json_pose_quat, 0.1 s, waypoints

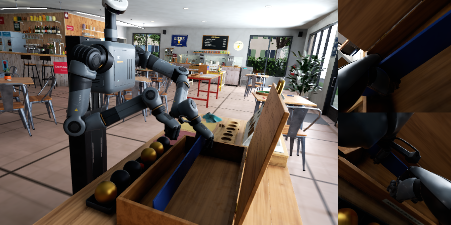R 431 -157 124, -2 -1 -100, 99 -12 -2, 0, tips 37 62 104, 25 42 64, 6 40 65, -13 37 60. L 565 -66 63, -5 2 -100, -99 12 6, 0, tips 14 -37 123, 23 -44 122, 6 -46 121, -12 -43 119. Base. Camera 658 -1014 495, -26 93 -26, 96 29 6
{"right": {"position": [0.431, -0.157, 0.124], "rotation": [0.004, -0.747, -0.665, 0.010], "gripper": 0.000, "thumb": [0.037, 0.062, 0.104], "index": [0.025, 0.042, 0.064], "middle": [0.006, 0.040, 0.065], "ring": [-0.013, 0.037, 0.060]}, "left": {"position": [0.565, -0.066, 0.063], "rotation": [0.014, 0.664, -0.747, -0.026], "gripper": 0.000, "thumb": [0.014, -0.037, 0.123], "index": [0.023, -0.044, 0.122], "middle": [0.006, -0.046, 0.121], "ring": [-0.012, -0.043, 0.119]}, "base": [0.000, 0.000, 0.000]}

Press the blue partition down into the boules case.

{"right": {"position": [0.429, -0.156, 0.123], "rotation": [0.004, -0.747, -0.665, 0.009], "thumb": [0.037, 0.065, 0.102], "index": [0.025, 0.042, 0.065], "middle": [0.006, 0.040, 0.064], "ring": [-0.013, 0.038, 0.060]}, "left": {"position": [0.574, -0.063, 0.041], "rotation": [0.013, 0.671, -0.741, -0.016], "thumb": [0.022, -0.072, 0.105], "index": [0.022, -0.028, 0.114], "middle": [0.006, -0.041, 0.119], "ring": [-0.012, -0.044, 0.119]}}
